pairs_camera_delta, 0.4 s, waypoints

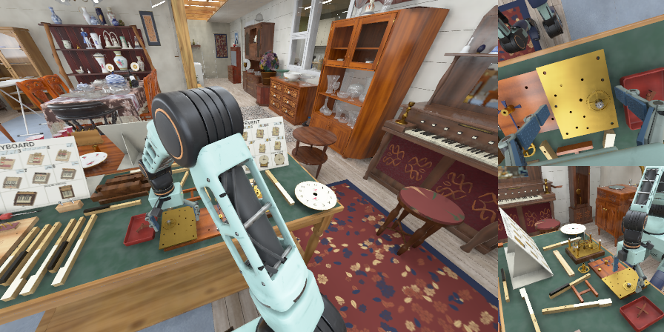R -281 228 658, 0 82 58, -95 19 -26, 138. Base. Camera 603, 0 -81 -58

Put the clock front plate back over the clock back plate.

position x=-1 y=+10 z=+8 rotation rx=+0.0 ry=+0.0 rz=+0.1 | base forward=+0 left=+0 turn_left=+0.0
